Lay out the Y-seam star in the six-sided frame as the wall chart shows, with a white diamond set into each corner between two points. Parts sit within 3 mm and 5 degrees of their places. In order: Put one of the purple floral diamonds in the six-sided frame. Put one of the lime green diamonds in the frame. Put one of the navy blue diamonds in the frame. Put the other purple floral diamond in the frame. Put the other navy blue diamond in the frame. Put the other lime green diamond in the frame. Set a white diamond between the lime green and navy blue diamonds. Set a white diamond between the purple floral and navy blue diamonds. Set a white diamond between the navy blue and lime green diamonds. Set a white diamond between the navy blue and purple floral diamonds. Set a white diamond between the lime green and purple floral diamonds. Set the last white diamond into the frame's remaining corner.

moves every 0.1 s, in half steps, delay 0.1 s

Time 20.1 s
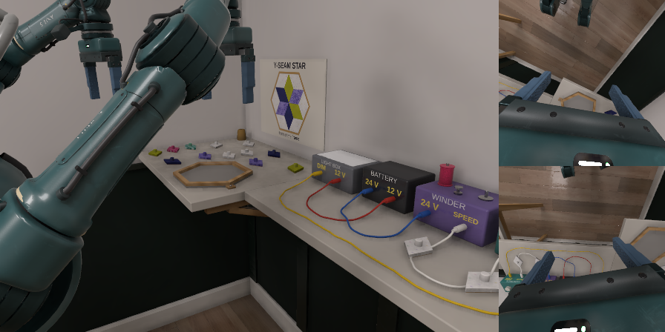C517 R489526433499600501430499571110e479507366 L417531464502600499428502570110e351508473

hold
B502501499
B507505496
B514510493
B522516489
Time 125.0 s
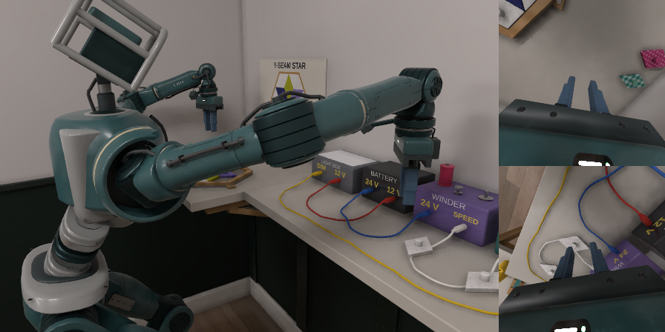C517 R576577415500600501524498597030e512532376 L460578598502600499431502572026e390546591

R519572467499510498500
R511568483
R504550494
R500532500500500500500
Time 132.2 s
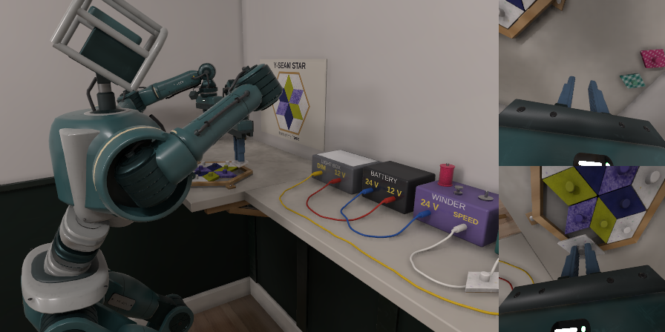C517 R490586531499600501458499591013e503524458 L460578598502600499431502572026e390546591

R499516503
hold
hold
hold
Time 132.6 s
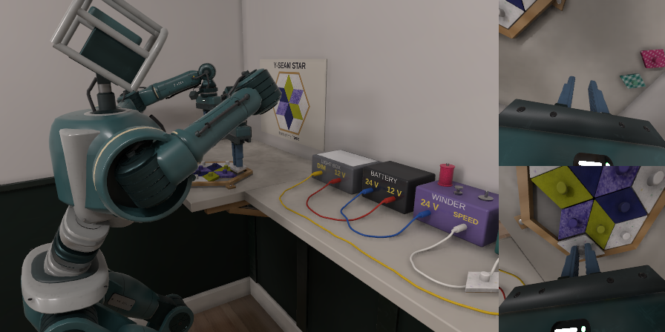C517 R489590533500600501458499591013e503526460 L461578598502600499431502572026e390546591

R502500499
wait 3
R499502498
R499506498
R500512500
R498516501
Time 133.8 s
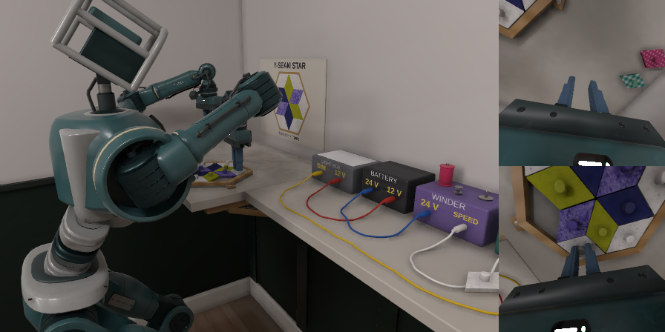C517 R489593533500600501458499591013e504527460 L461578598502600499431502572026e390546591

hold
R500500500
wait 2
R500500500500500500515
R500500500500500500513
hold
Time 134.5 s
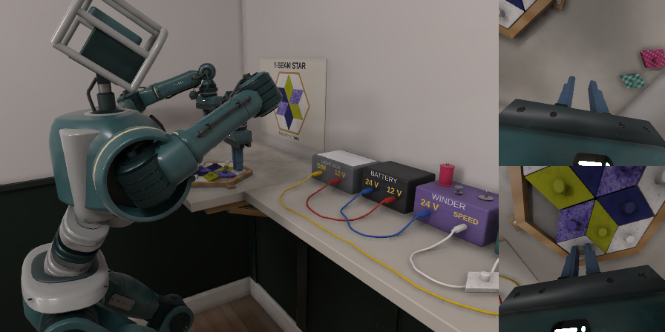C517 R489594533500600501458499591014e504528460 L460578598502600499431502572026e390546591

hold
hold
hold
R499490498
R501478497
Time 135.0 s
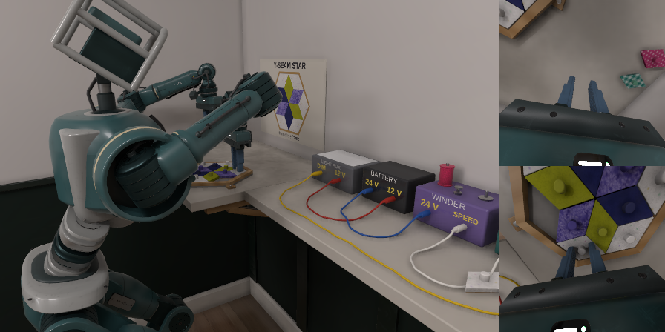C517 R489593533500600501458499591026e504528460 L461578598502600499431502572026e390546591

R509462486
R519452471500502500500
R534456448499506498500
R544468432501508497500
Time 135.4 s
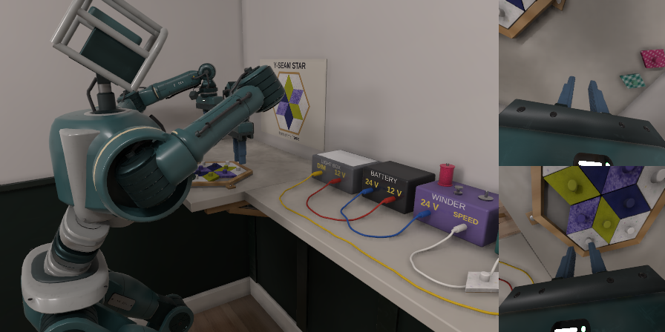C517 R492585528500600501459499591026e505524456 L461578598502600499431502572026e390546591

R554480422501508497500e531476419
R555486421499508498500e527480419
R554490422499508498500e523488420
R555492419499508498503
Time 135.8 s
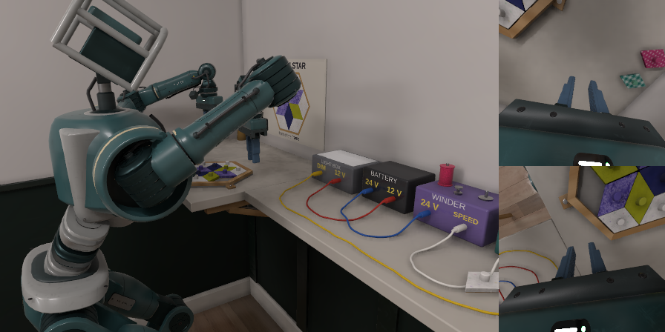C517 R503581512502600502464499593026e511519440 L460578598502600499431502572026e390546591

R555494419499508496500
R555496419499508496500
R553496420499508498500
R555496419499508498500e505504417
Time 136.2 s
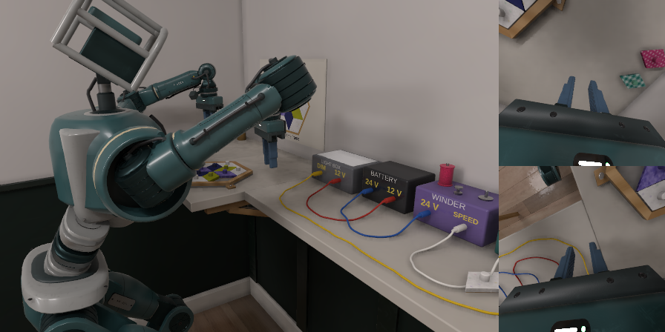C517 R515580495504600502470499595029e516519422 L460578598502600499431502572026e390546591

R557496418499508498500e499504419
R556498417499508496500
R555500419499508496500
R553500420499508498500
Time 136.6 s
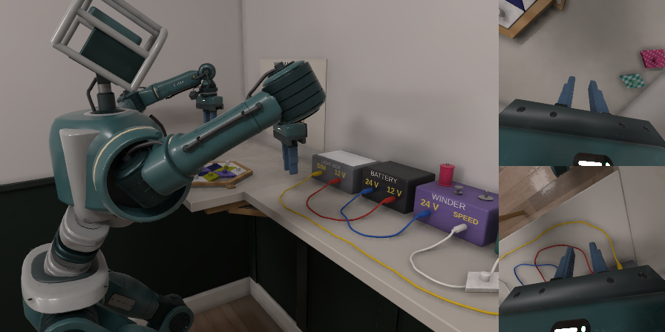C517 R527579477506600502476500597029e517521405 L460578598502600499431502572026e390546591

R555498421501508497500
R555498419500508496500e487518432
R555498419499508496500e483516438
R553500420499508498500e482520443
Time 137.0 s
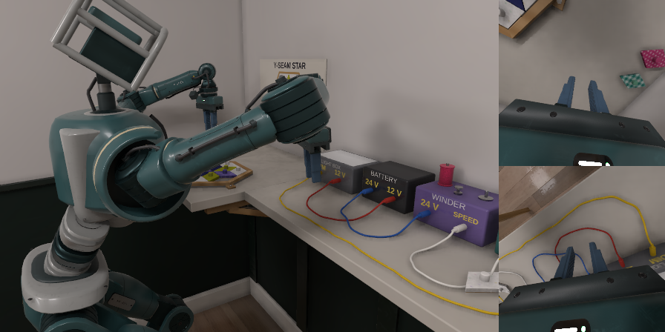C517 R539579460509600502481499598029e515526389 L461578598502600499431502572026e390546591

R554502422499508498500
R555502421499508496500
R555502419499508496500
R553502420501508497500
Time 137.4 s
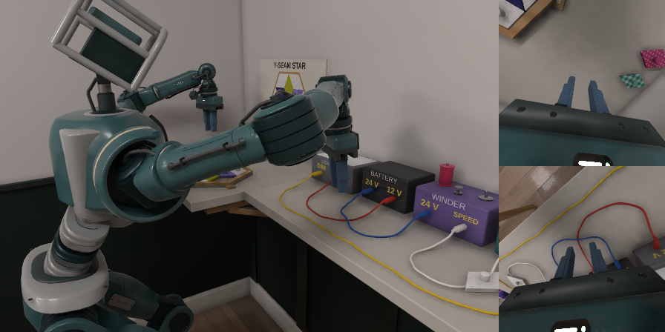C517 R551579443510599502487500599029e512531377 L461578598502600499431502572026e390546591

R555502419501508497500e481518462
R555502421499508496500
R554502422499508496500
R553504420499508498500
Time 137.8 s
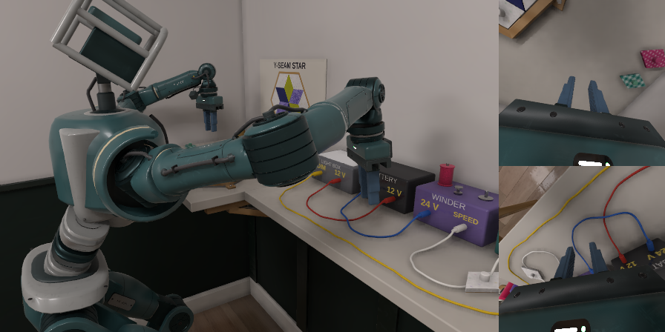C517 R562579426512599501493500600029e509536369 L460578598502600499431502572026e390546591

R554506417501508497500
R553506420500508496500
R553506420500508496500
R555508419499508496500
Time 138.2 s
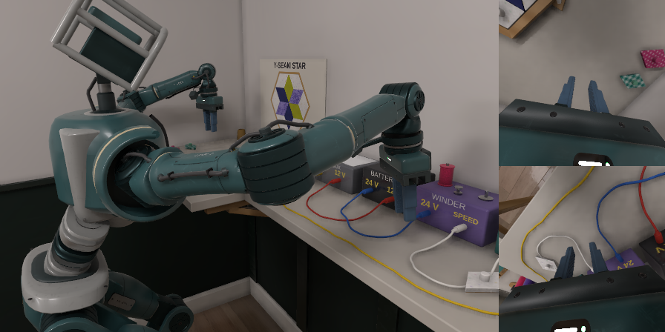C517 R574581409514599501498499600029e507540365 L460578598502600499431502572026e390546591

R555512419499508496500e500502500
R553512420499508496500e504498505
R554514424500508496500
R551526427499508496500
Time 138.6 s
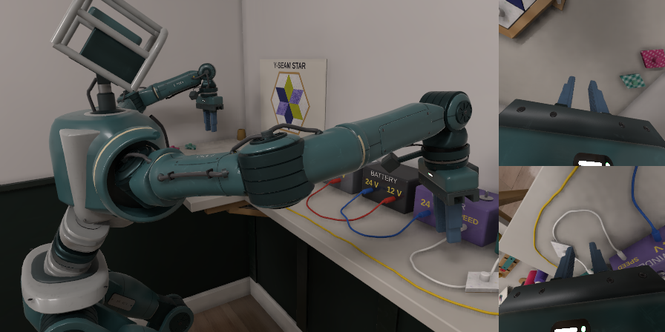C517 R586583392516599501504499600029e507542364 L460578598502600499431502572026e390546591

R542540441499506498500
R529548459499504498500
R514540480
R504528494499502498500
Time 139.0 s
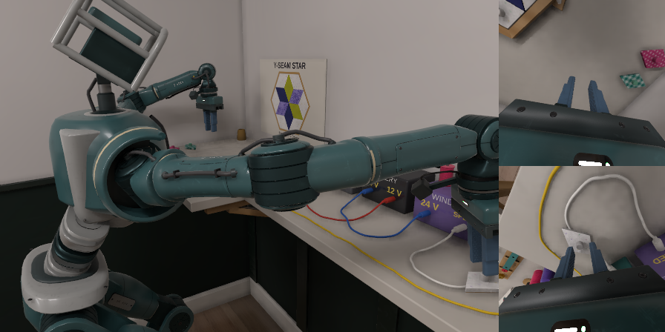C517 R593591381517599500508499600029e509544367 L461578598502600499431502572026e390546591

R500516500
hold
R500502500
hold
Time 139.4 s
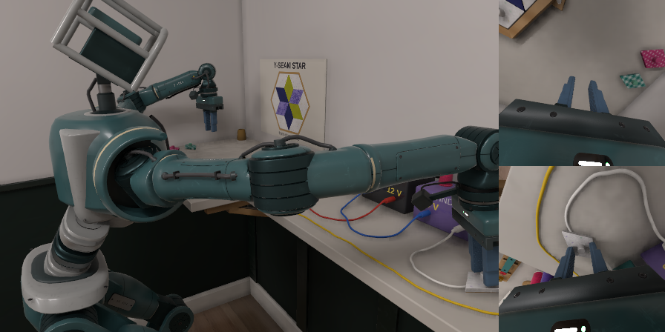C517 R594594380518598499509499600029e509545366 L460578598502600499431502572026e390546591

hold
R500502500500500500495
hold
R500500500500500500495
hold
R500500500500500500495
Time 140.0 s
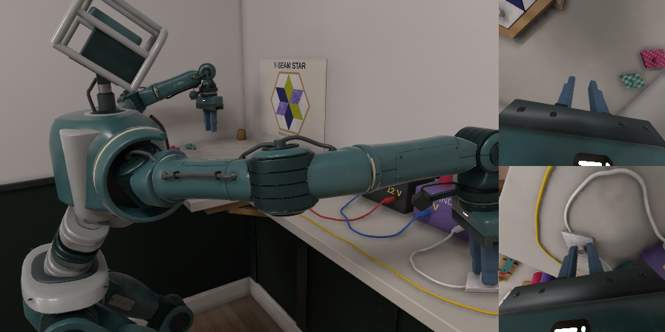C517 R594594380518598499509499600019e509545366 L461578598502600499431502572026e390546591

R500500500
R500500500500500500496
hold
R500500500500500500496
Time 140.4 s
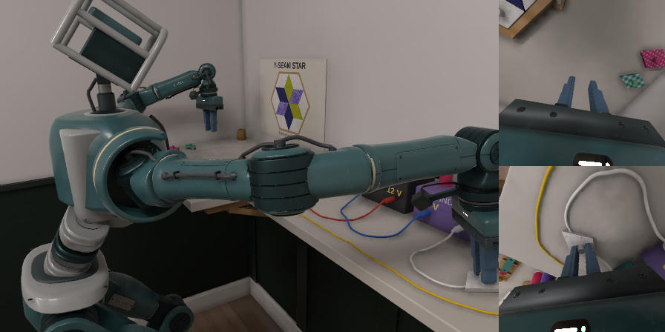C517 R594594380518598499509499600013e509545366 L461578598502600499431502572026e390546591

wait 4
R497498499
R495494498
R492494497
R492494497
R490494497
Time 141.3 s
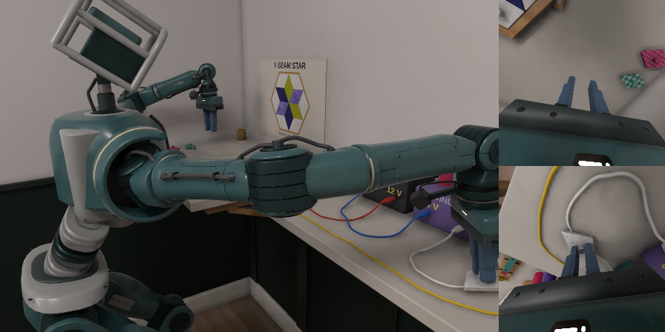C517 R593594380518598499509499600013e508545365 L460578598502600499431502572026e390546591

R490494497
R490496497
R490496495
R490496495
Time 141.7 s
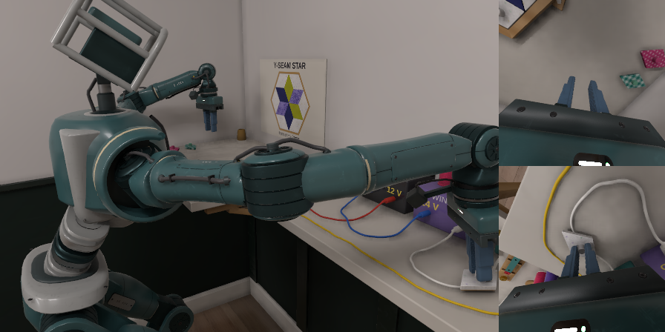C517 R591593379518598499509499600013e507546363 L460578598502600499431502572026e390546591

R492496497
R492496497
R490496497
R490496497
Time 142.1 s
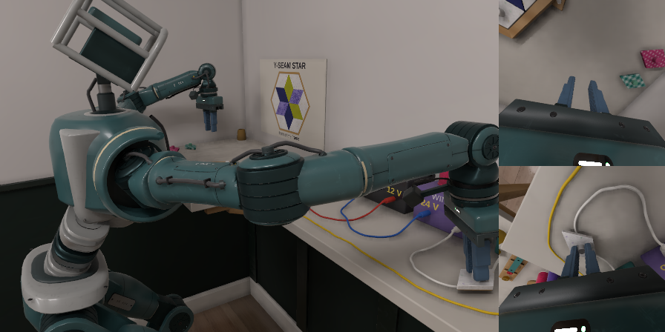C517 R589592378518598499509499600013e505546362 L461578598502600499431502572026e390546591

R490496497
R492498497
R495498498
hold
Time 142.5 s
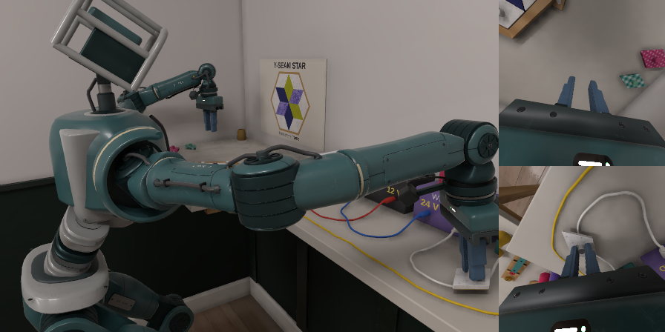C517 R587591378518598499509499600013e504547360 L460578598502600499431502572026e390546591

hold
hold
R500490500
R497480503
R487466516
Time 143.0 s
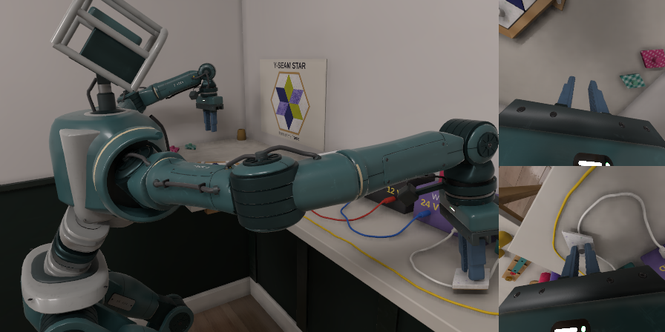C517 R587590378518598499509499600013e504547360 L461578598502600499431502572026e390546591

R474460533
R458466552
R447476568
R442486573501498502500
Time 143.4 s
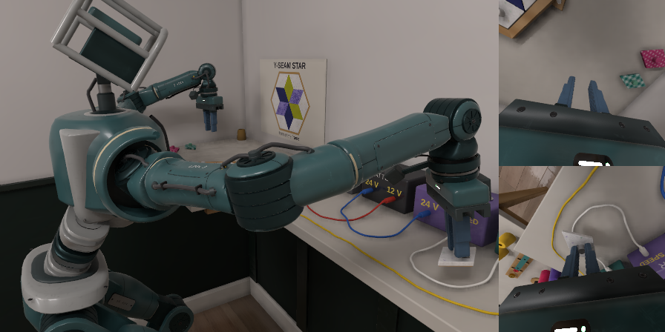C517 R581583384518598499509499600013e502546358 L460578598502600499431502572026e390546591

R442492573
R441496576
R439496577
R441496576
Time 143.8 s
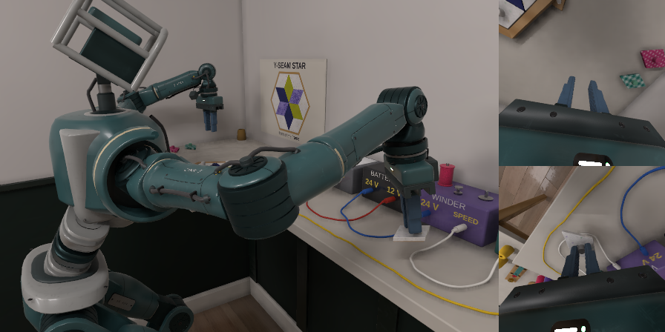C517 R569580400518598499508499600013e501547357 L461578598502600499431502572026e390546591

R441496576
R441496576
R441496576e513478517
R443498575e514472520
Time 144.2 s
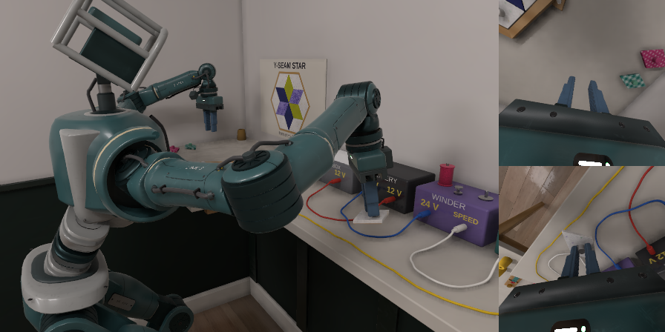C517 R556580416518598499508499600013e502546359 L461578598502600499431502572026e390546591

R444498577e516466526
R442498578501498502500
R441496576
R441498576
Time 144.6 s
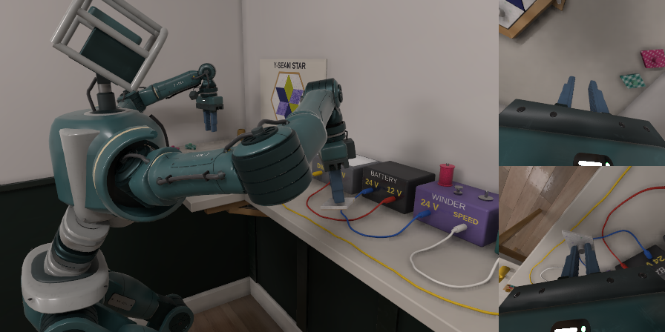C517 R543579432518598499508499600013e506539365 L460578598502600499431502572026e390546591

R441500576
R443500575
R443498575502498499500e520460557
R443498575e516456564
